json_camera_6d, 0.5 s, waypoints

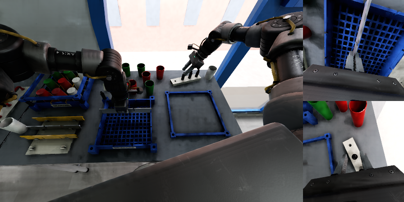R 222 -198 760, -50 52 69, -4 -81 58, 38. L -132 49 601, 0 58 81, 2 81 -58, 3. Base. Head -17 54. Camera 1448, 0 -58 -81
{"right": {"position": [0.222, -0.198, 0.760], "rotation": [-0.866, -0.262, -0.425, -0.040, -0.812, 0.583], "gripper": 0.038}, "left": {"position": [-0.132, 0.049, 0.601], "rotation": [1.000, -0.019, 0.009, 0.021, 0.814, -0.580], "gripper": 0.003}, "base": [0.000, 0.000, 0.000], "head": [-0.299, 0.949]}

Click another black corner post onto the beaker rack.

{"right": {"position": [0.220, -0.176, 0.795], "rotation": [-0.864, -0.263, -0.429, -0.041, -0.812, 0.582], "gripper": 0.000}, "left": {"position": [-0.132, 0.052, 0.608], "rotation": [1.000, -0.015, 0.006, 0.016, 0.811, -0.584], "gripper": 0.000}, "base": [0.000, 0.000, 0.000], "head": [-0.299, 0.949]}
